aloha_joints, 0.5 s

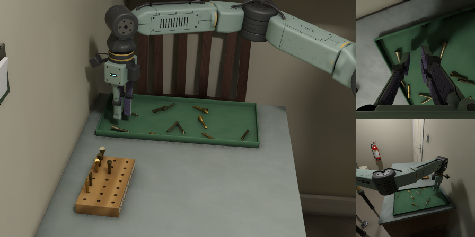R joints 43 98 -91 69 97 -91 -136, 852 -95 44, 2 -1 -100, -31 -95 0, 20. Torso joints 602. Base. Camera 635 1270 790, 4 -87 -49, -100 -7 4
[0.758, 1.717, -1.588, 1.211, 1.699, -1.592, -2.375, 0.17, 0.602, 0.000, 0.000, 0.000]

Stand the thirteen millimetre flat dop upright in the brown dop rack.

[0.709, 1.711, -1.583, 1.242, 1.682, -1.578, -2.366, 0.17, 0.601, 0.000, 0.000, 0.000]
